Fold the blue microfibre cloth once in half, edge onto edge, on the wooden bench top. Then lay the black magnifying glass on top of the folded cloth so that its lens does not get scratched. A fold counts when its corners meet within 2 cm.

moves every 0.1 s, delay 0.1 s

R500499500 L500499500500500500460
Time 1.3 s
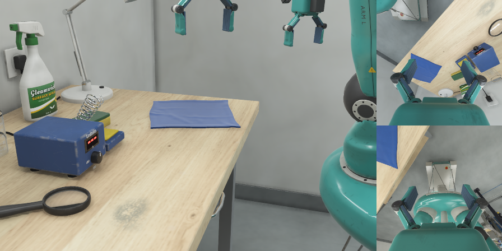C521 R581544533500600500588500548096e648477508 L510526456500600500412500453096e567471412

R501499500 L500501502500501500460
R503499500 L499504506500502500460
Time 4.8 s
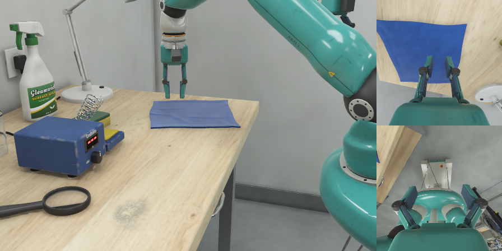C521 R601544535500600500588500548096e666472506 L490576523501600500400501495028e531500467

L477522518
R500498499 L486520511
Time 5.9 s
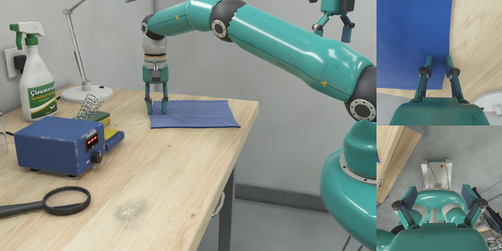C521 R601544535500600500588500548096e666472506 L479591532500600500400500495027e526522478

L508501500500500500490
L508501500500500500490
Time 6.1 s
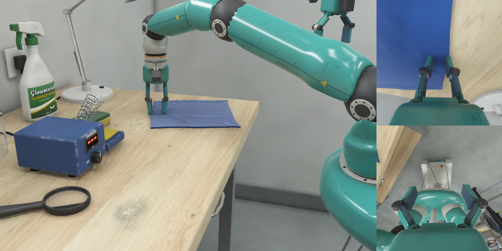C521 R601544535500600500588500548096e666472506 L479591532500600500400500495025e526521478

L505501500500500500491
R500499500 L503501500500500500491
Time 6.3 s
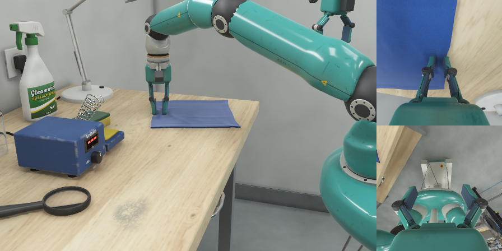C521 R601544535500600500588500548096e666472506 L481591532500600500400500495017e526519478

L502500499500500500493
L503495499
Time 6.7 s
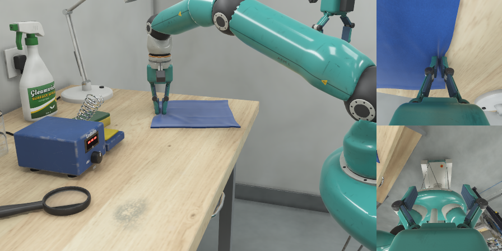C521 R601544535500600500588500548096e666472506 L482590532500600500400500495006e527518477

L521487500500500500495
L527488501500500502500
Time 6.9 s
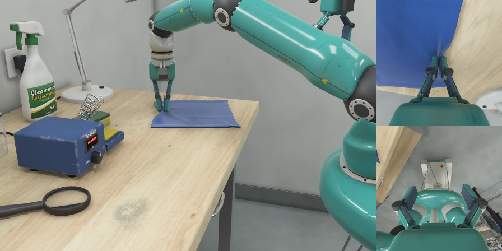C521 R601544535500600500588500548096e666472506 L484588532500600500400500495005e528515476

L528490501499500503500
L524493500499500503500
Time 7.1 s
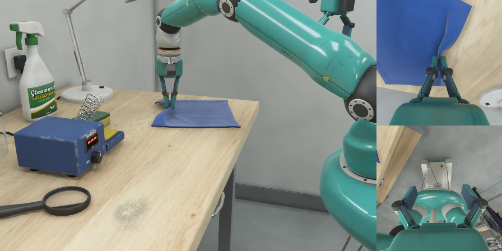C521 R601544535500600500588500548096e666472506 L490586532498600500400498495004e530509475

L517495500500500502500
L509497500
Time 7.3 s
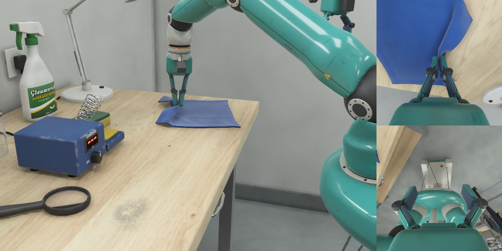C521 R601544535500600500588500548096e666472506 L495585533496600499400496495003e533505474

L503498500500500501500
hold
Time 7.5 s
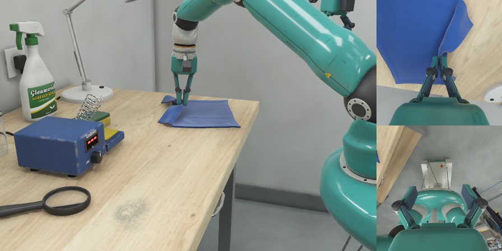C521 R601544535500600500588500548096e666472506 L498584533495600500400495495003e534503473

hold
L504497500500500502500
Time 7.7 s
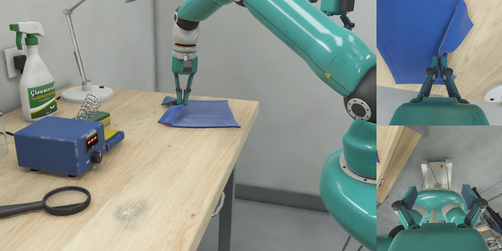C521 R601544535500600500588500548096e666472506 L498584533495600500400495495003e534503473

L510496500500500505500
L518493501500500510500
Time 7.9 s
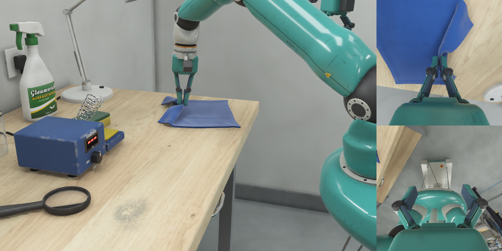C521 R601544535500600500588500548096e666472506 L498584533494600500400494495003e534502473

L525491502500500514500
L528491502499500516500
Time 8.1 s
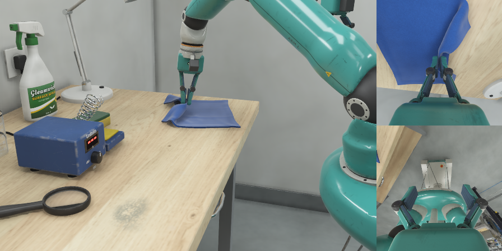C521 R601544535500600500588500548096e666472506 L502583533487599499401487495003e537499473

L529492502499500515500
L529494502500500513500
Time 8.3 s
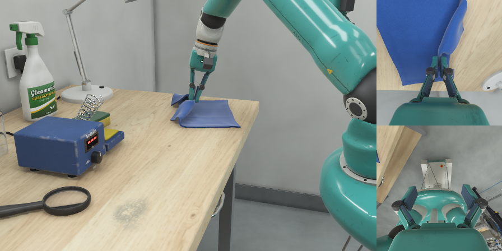C521 R601544535500600500588500548096e666472506 L508582534476597499403476495003e542494472

L528495501500500512500
L527496501499500512500
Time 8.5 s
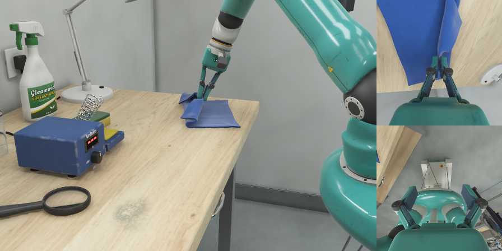C521 R601544535500600500588500548096e666472506 L514580535466594499406466495003e546492473

L526496501499500511500
L520497501499500508500
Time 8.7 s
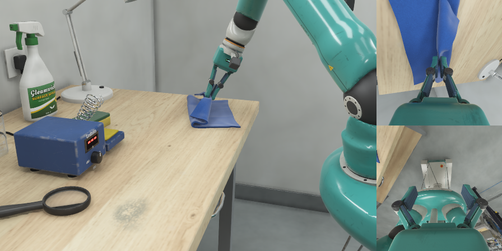C521 R601544535500600500588500548096e666472506 L520580535458591498409458496003e550490474

L513498500500500506500
L507499500
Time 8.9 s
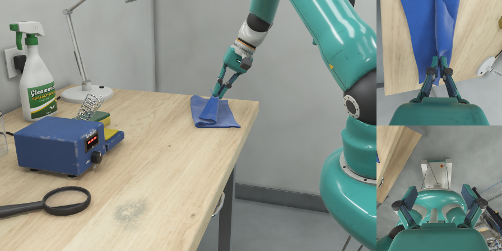C521 R601544535500600500588500548096e666472506 L524579535452588498412452496003e553489476

hold
hold
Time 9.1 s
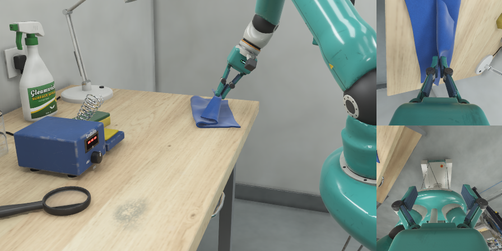C521 R601544535500600500588500548096e666472506 L526579535450586498414450496003e555489476

hold
hold
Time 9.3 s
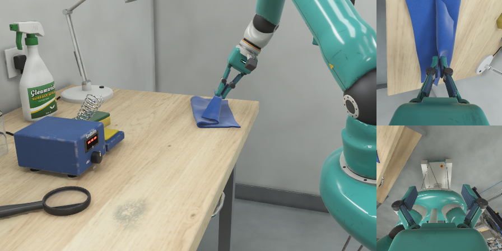C521 R601544535500600500588500548096e666472506 L526579535450587498413450496003e555489476

hold
hold
L502499499
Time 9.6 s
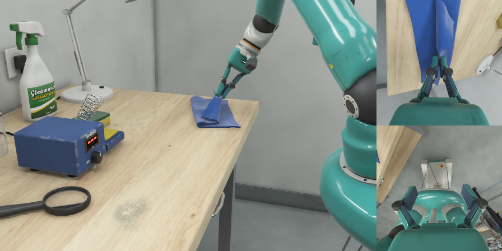C521 R601544535500600500588500548096e666472506 L526579535450587498413450496003e555489476

L505499499
L506499499
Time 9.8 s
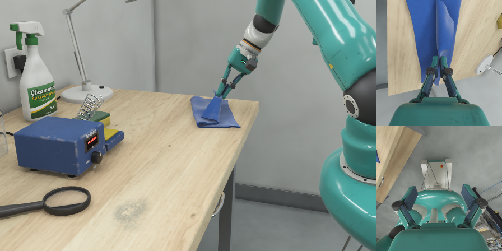C521 R601544535500600500588500548096e666472506 L527579535450587498413450496003e555489476

L505499498
L503499499
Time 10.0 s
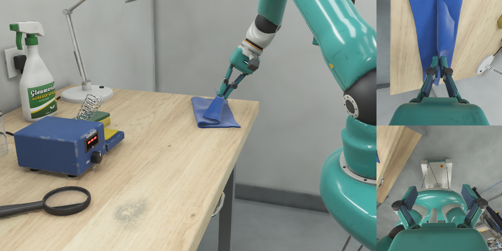C521 R601544535500600500588500548096e666472506 L528580535450587498413450496003e555489477

hold
hold
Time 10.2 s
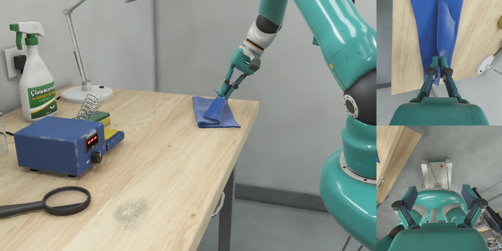C521 R601544535500600500588500548096e666472506 L528580535450587498413450496003e556489476

hold
hold
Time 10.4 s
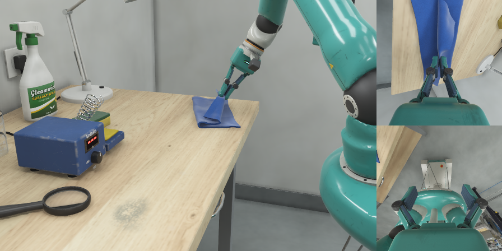C521 R601544535500600500588500548096e666472506 L528580535450587498413450496003e556489477

L500499499500500500540
L500499499500500500540
L500498499500500500540
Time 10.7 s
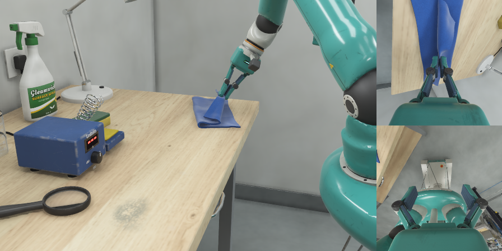C521 R601544535500600500588500548096e666472506 L528580535450587498413450496006e556489477

L500498500500500500535
hold
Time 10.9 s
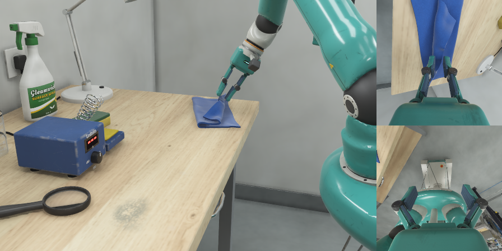C521 R601544535500600500588500548096e666472506 L528580535450587498413450496024e555489476

hold
hold
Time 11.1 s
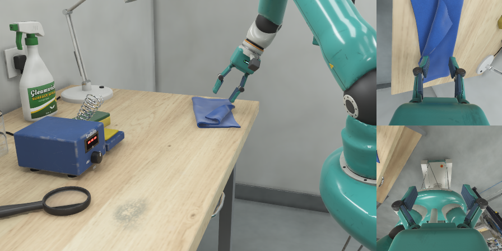C521 R601544535500600500588500548096e666472506 L528579535450587498413450496048e555489476

hold
L502496499
L505492499
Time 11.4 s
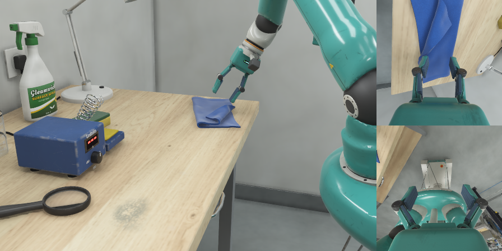C521 R601544535500600500588500548096e666472506 L528579535450587498413450496048e555489477

L507487495500500498500
L507483488500500492500
